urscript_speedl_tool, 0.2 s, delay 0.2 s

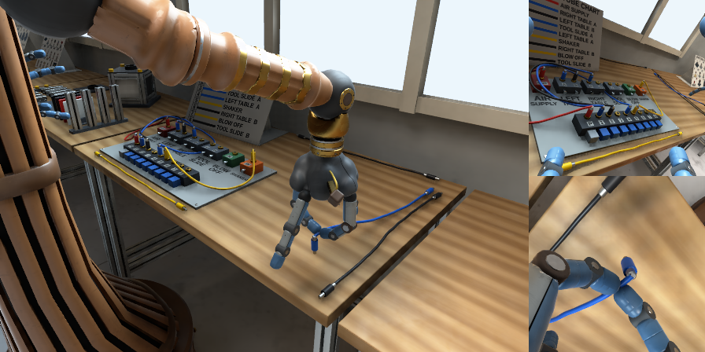R 111 435 623, 0 100 0, -72 0 70, 0, tips 0 -10 164, 131 0 170, 0 10 164, -121 0 174. L -664 260 1171, 98 -2 19, 5 -95 -32, 195, tips 0 110 179, 110 0 179, 0 -109 179, -109 0 179. Camera 505, 0 44 90, 100 0 0

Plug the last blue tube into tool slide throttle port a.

speedl(in_tool([0.000, 0.000, 0.000, 0.00, 0.00, 0.00]), a=5) # right
rq_move(255) # right
set_thumb([0.000, 0.000, 0.000]) # right
set_index([0.000, 0.000, 0.000]) # right
set_middle([0.000, 0.000, 0.000]) # right
set_ring([0.000, 0.000, 0.000]) # right
speedl(in_tool([0.000, 0.000, 0.000, 0.00, 0.00, 0.00]), a=5) # left
rq_move(0) # left
set_thumb([0.000, 0.000, 0.000]) # left
set_index([0.000, 0.000, 0.000]) # left
set_middle([0.000, 0.000, 0.000]) # left
set_ring([0.000, 0.000, 0.000]) # left
